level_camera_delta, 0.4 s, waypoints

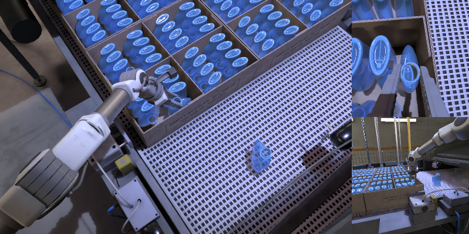R -19 879 462, 46 86 20, 40 0 -91, 29. Camera 1622, -2 91 42, 100 2 0

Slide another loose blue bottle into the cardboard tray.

R500500500500500500515
